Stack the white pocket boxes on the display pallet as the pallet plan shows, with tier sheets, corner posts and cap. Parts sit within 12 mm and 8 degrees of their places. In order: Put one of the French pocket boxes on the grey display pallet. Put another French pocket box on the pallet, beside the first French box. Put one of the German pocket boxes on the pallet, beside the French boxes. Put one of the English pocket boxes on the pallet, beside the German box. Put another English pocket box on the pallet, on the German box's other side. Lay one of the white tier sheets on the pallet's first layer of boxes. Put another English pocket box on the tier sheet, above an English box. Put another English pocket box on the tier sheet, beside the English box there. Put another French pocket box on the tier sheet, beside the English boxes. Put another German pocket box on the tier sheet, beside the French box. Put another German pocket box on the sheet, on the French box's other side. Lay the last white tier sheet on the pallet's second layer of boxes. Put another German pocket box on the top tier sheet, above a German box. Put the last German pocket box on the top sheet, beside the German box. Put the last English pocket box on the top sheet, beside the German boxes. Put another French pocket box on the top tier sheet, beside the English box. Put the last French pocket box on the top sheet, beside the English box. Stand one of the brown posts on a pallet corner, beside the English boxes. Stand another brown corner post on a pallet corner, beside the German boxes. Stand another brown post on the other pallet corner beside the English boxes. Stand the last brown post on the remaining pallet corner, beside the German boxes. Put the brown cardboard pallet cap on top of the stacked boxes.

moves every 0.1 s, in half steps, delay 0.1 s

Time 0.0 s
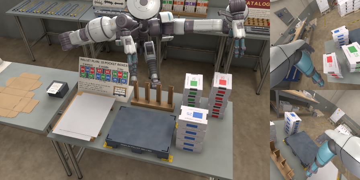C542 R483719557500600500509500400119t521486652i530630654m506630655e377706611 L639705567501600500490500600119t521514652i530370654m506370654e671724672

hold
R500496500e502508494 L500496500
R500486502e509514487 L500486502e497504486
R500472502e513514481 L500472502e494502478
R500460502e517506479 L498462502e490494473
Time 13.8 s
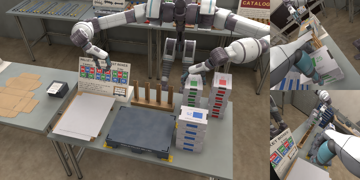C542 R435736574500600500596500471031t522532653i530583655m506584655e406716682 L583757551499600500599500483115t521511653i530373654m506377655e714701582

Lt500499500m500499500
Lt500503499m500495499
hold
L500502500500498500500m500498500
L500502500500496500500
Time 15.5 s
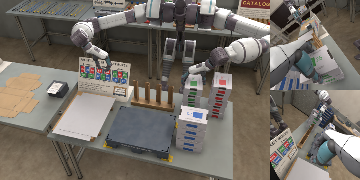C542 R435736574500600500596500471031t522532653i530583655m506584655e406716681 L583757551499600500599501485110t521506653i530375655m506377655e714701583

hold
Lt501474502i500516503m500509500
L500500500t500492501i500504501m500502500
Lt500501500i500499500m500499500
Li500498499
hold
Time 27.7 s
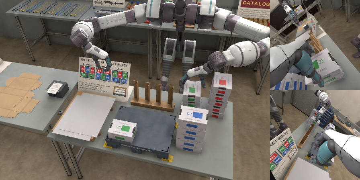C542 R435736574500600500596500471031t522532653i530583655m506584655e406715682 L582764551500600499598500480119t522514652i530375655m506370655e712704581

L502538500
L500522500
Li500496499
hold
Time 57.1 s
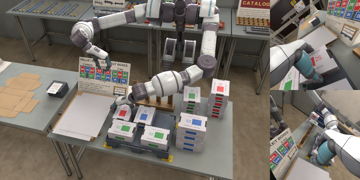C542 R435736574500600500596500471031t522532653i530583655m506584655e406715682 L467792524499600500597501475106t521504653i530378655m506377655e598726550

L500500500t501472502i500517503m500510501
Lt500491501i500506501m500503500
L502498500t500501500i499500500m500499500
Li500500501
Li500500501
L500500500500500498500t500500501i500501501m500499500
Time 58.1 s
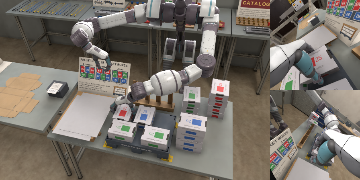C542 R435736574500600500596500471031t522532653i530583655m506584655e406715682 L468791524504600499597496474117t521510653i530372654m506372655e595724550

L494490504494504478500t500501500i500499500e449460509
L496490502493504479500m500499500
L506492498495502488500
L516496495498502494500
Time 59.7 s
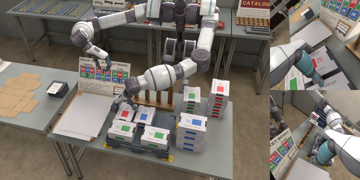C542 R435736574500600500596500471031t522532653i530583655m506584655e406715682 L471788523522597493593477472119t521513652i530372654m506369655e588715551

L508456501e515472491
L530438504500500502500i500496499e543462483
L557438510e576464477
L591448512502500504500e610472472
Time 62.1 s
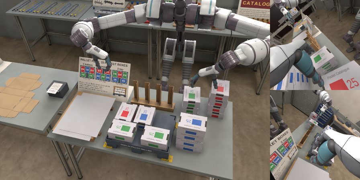C542 R435736574500600500596500471031t522532653i530583655m506584655e406715682 L599759545504600497595496469119t521514652i530370653m506369655e721702591

L619502518504500502500
L593516514
L564526508502500500500
L532520502
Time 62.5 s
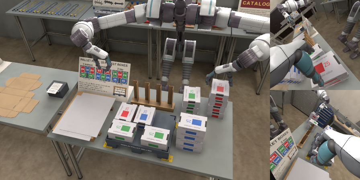C542 R435736574500600500596500471031t522532653i530583655m506584655e406715682 L626758550500600499595500470119t521514652i530370653m506369655e733700611

L512510499
L502502500
hold
hold
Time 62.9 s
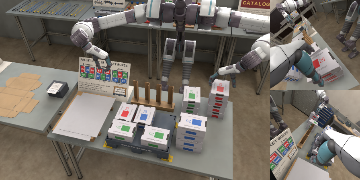C542 R435736574500600500596500471031t522532653i530583655m506584655e406715682 L630761550500600499595500469119t521514652i530370653m506369655e735700614

hold
L496524506502496500500
L489546511502492500500
L491552511
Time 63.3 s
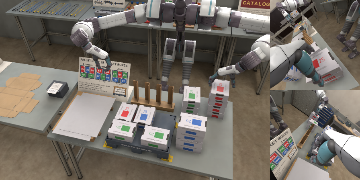C542 R435736574500600500596500471031t522532653i530583655m506584655e406715682 L629764551500600500596500471119t521514652i530370653m506369655e735700614

L498540504
L500522500
hold
L500500500
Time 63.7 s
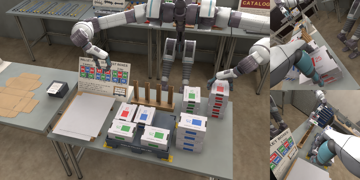C542 R435736574500600500596500471031t522532653i530583655m506584655e406715682 L629771552500600501596500473119t521514652i530370653m506369655e735702614

hold
Lt500494502i500502501m500502500
Lt500491501i500505501m500505499
Lm500505500
Lt500500501i500501500m500505500
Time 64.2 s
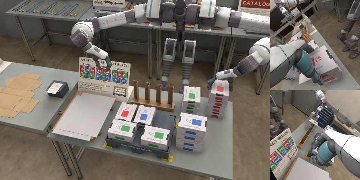C542 R435736574500600500596500471031t522532653i530583655m506584655e406715682 L629771552500600500596500473115t522508653i530373654m506373654e735701614

Lm500506500
hold
Lt500493501i500505501m500501500
Lt500478504i499514503m500505501
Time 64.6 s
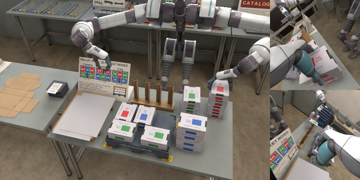C542 R435736574500600500596500471031t522532653i530583655m506584655e406715682 L629771552500600500596500473115t521511653i530374654m506377654e735701614

Lt501466504i499521504m500510501
Lt501463503i499523503m500513500
hold
hold
L488480495
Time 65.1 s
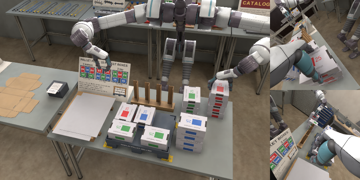C542 R435736574500600500596500471031t522532653i530583655m506584655e406715682 L629771552500600500596500473108t521506654i530378655m506377655e735701614

L475460488
L444446474e477494450
L416444462e457500421
L391452448500498500500e439506398
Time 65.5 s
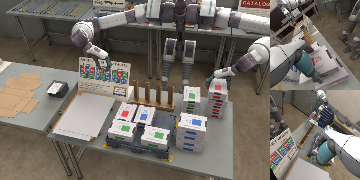C542 R435736574500600500596501471031t522532653i530583655m506584655e406716682 L621764548500600500596500473107t522505654i530378655m506378655e732701609

L380464444e426506389
L376472441e416502388
L376470441e413500396
L376470441e407498401
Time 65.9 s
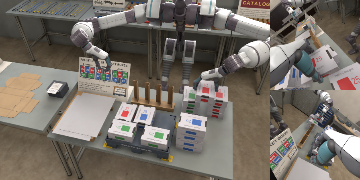C542 R435736574500600500596501471031t522532653i530583655m506584655e406715682 L597757537501600501596500473106t522505654i530378655m506378654e718702587

L376470443498498502500t500466502m500513500e404496409
L376470441e398494415
L376472441e393492420
L376476441e387492426
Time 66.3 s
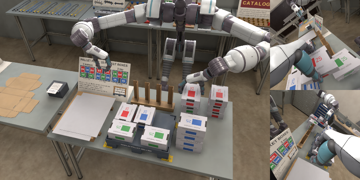C542 R435736574500600500596501471031t522532653i530583655m506584655e406715682 L572752525501600501597500474106t521505654i530379655m505378654e698702568

L376482441498498502500e384494434
L382494444e388498444
L393512449e397506455
L418542462e418522468
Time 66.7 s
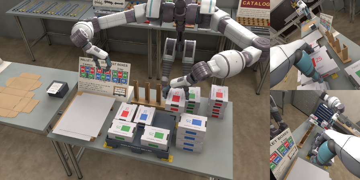C542 R435736574500600500596501471031t522532653i530583655m506584655e406715682 L550750514500600502597500475106t521505654i529379655m505378654e674701554

L446564474e447530482
L477570488e476532494
L496560496e494528500
L504534500e502516502
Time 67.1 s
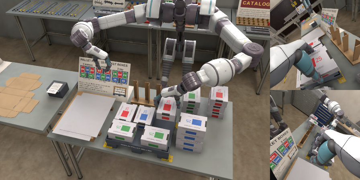C542 R434736574500600500596500471031t522532653i530583655m506584655e406715682 L537762508500600501597500475106t521505654i529379655m505378654e660707549

Le504508502
L500494500
hold
hold
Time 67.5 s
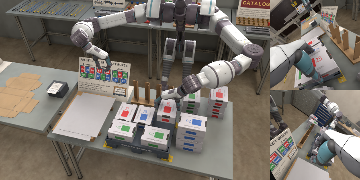C542 R435736574500600500596500471031t522532653i530583655m506584655e406715682 L538767508500600501597500475106t521505654i529379655m505378654e661709549

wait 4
L500494502
hold
hold
L498512500
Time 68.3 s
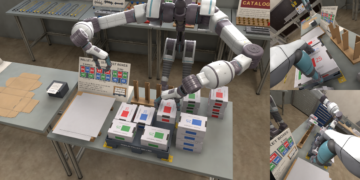C542 R435736574500600500596500471031t522532653i530583655m506584655e406715682 L538767508500600501597500475106t521505654i529379655m505378654e661709549

L496532498498500500500t500467503i500521503
L494550496e490520499
L492552493496500500500e486518497
L490552493e488520499
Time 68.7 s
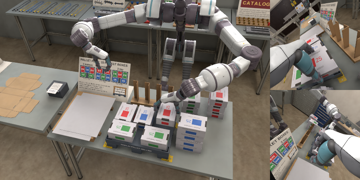C542 R435736574500600500596500471031t522532653i530583655m506584655e406715682 L537775507500600500597500475107t521505654i530378655m505378654e660712549

L492552495496502500500e488524499
L492548495e486522499
L494542494496500500500e490520501
L496530496e494516502
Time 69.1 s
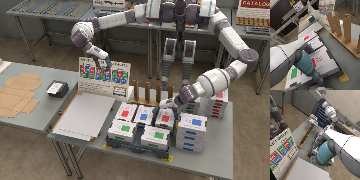C542 R435736574500600500596500471031t522532653i530583655m506584655e406715682 L535787506500600498597499474107t521505654i530378655m506378654e657717549

L498518498e498512502
L500504500e498504500
Le500498500
hold
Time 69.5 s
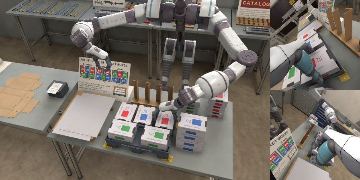C542 R435736574500600500596500471031t522532653i530583655m506584655e406715682 L535790505501600497597499475107t520505654i530378655m506378654e656720549

hold
L500502502t500475503i500515503m500510501
L500500502t500492501i500505501m500503500
Lt500501500i500501500m500499500
Li500499500
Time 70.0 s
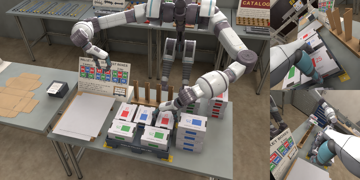C542 R435736574500600500596500471031t522532653i530583655m506584655e406715682 L535790505500600497597499475108t520506654i530378655m506377655e656720549

Lm500499500
L502500500500502502500t500499500m500499500
L502500500503502508500t500501500i500499500m500497500
L502498498505502512500t500502500i500498500m500496500
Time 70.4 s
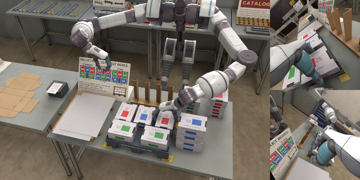C542 R435736574500600500596500471031t522532653i530583655m506584655e406715682 L535790505500600497597499474113t520508653i530375655m506376655e656720550

L504496496507502519500
L504494496509504521500
L504498498511504521500e513532511
L498498498509504519500i500498499m500499500
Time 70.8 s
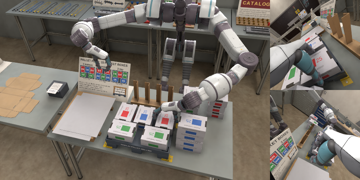C542 R435736574500600500596500471031t522532653i530583655m506584655e406715682 L535789505487599502595514472117t520511652i530375655m506372655e659725552

L490500501505502514500
L481500507t500499500
L475500508502500502500
L473500508t501496502
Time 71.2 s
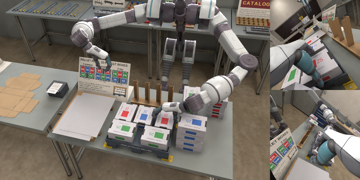C542 R435736574500600500596500471031t522532653i530583655m506584655e406715682 L533789506479598506593522472119t520514651i530378656m506371655e660730553

L484496505t501495502
L498492500
L504492498
Lt500497500
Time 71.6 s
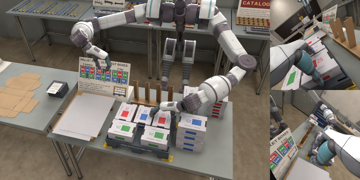C542 R435736574500600500596500471031t522532653i530583655m506584655e405715682 L530788506479598506593522472115t521510653i530378656m506371655e658730552

Lt499500500
L500500500t500501500
Lt502502500
Lt500502500m500498500
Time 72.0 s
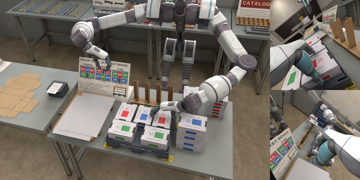C542 R435736574500600500596500471031t522532653i530583655m506584655e406715682 L530787506479597506593522472114t521509653i530378656m506371655e658730552

Lt500503499i500493498
hold
Lt500503499i500494498
L500502498i500497499
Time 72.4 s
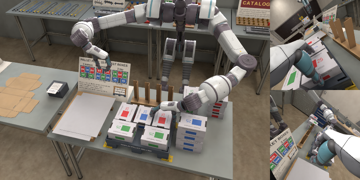C542 R435736574500600500596500471031t522532653i530583655m506584655e406715682 L530787506479597506593522472119t522512652i530372654m505370655e658730552

hold
hold
hold
hold
Re498486504
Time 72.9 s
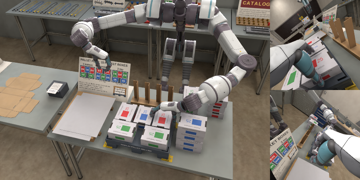C542 R435736574500600500596500471031t522532653i530583655m506584655e406715682 L530788506479597506593522472119t521514652i530371654m505370655e658730552

Re495472508
Re495468510
Re495468510
Re497472508 Le500494498
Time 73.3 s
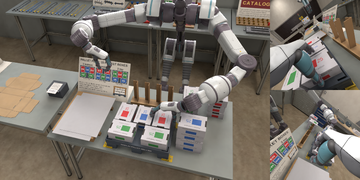C542 R435736574500600500596500471031t522532653i530583655m506584655e405711683 L530788506479597506593522472119t521514652i530371654m505370655e658730552

Re497474508 L500500500
Re497472508
Re498472506
R500498500e498474504
